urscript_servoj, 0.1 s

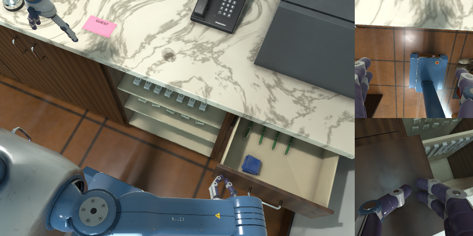R joints 83 66 93 99 -75 101, 383 -476 82, 88 25 -40, -16 96 25, 6, tips 0 -12 146, 12 11 147, -12 11 147. L joints 154 0 97 0 -55 90, 545 225 422, 0 0 -100, 0 -100 0, 126, tips 0 75 145, 12 -74 147, -12 -74 147. Torso joints 768. Camera 108 -401 1208, 36 15 -92, 40 -92 0
servoj([1.4454, 1.1597, 1.6178, 1.7334, -1.3071, 1.7547]) # right
rq_move(243) # right
set_thumb([0.000, -0.012, 0.146]) # right
set_index([0.012, 0.011, 0.147]) # right
set_middle([-0.012, 0.011, 0.147]) # right
servoj([2.6808, 0.0006, 1.6975, -0.0006, -0.9670, 1.5707]) # left
rq_move(0) # left
set_thumb([0.000, 0.075, 0.145]) # left
set_index([0.012, -0.074, 0.147]) # left
set_middle([-0.012, -0.074, 0.147]) # left
set_torso([0.768])

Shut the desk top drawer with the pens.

servoj([1.4668, 1.0905, 1.5835, 1.7936, -1.2826, 1.7959]) # right
rq_move(242) # right
set_thumb([0.000, -0.013, 0.145]) # right
servoj([2.6788, 0.0003, 1.6951, -0.0004, -0.9679, 1.5707]) # left
